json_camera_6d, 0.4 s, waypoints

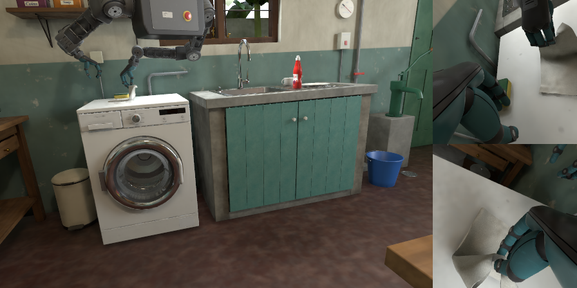R -561 -374 1705, 19 95 26, -98 16 13, 0, tips 17 38 123, 21 54 123, 5 49 120, -12 50 119. L -801 -441 1724, 6 96 28, -81 21 -55, 34, tips 15 -23 124, 21 -71 125, 4 -72 126, -13 -72 122. Base. Camera 1023, -5 -96 -28
{"right": {"position": [-0.561, -0.374, 1.705], "rotation": [-0.080, 0.279, -0.957, -0.978, 0.162, 0.129], "gripper": 0.000, "thumb": [0.017, 0.038, 0.123], "index": [0.021, 0.054, 0.123], "middle": [0.005, 0.049, 0.120], "ring": [-0.012, 0.050, 0.119]}, "left": {"position": [-0.801, -0.441, 1.724], "rotation": [0.582, 0.196, -0.789, -0.811, 0.207, -0.546], "gripper": 0.034, "thumb": [0.015, -0.023, 0.124], "index": [0.021, -0.071, 0.125], "middle": [0.004, -0.072, 0.126], "ring": [-0.013, -0.072, 0.122]}, "base": [0.000, 0.000, 0.000]}

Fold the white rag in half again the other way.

{"right": {"position": [-0.574, -0.374, 1.705], "rotation": [-0.085, 0.282, -0.956, -0.974, 0.177, 0.139], "gripper": 0.000, "thumb": [0.017, 0.044, 0.121], "index": [0.020, 0.048, 0.121], "middle": [0.004, 0.047, 0.118], "ring": [-0.012, 0.050, 0.119]}, "left": {"position": [-0.801, -0.441, 1.724], "rotation": [0.582, 0.196, -0.789, -0.811, 0.208, -0.546], "gripper": 0.034, "thumb": [0.015, -0.023, 0.124], "index": [0.021, -0.071, 0.125], "middle": [0.004, -0.072, 0.125], "ring": [-0.013, -0.071, 0.122]}, "base": [0.000, 0.000, 0.000]}
